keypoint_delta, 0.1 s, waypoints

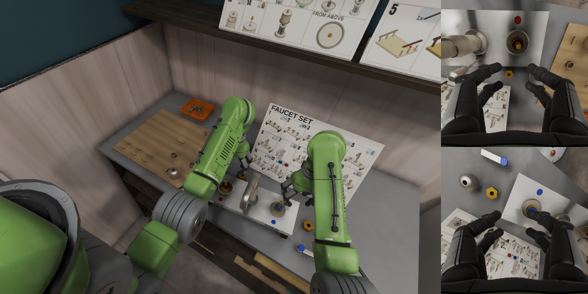R 252 635 333, 0 100 1, -100 0 0, 43, tips 18 -30 147, 18 29 147, -18 29 147, -18 -29 147. L 48 637 464, -1 100 -1, -90 -1 43, 42, tips 18 29 147, 18 -29 146, -18 -29 146, -18 29 146. Base. Head 20 49. Camera 1602, 0 75 66, 100 0 0

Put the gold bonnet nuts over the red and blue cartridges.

R542520484497501527502501469t500500500i500500500m500500500r500500500 L529520532496500503504500499t500500500m500501500r500500500 B500499500 E499500
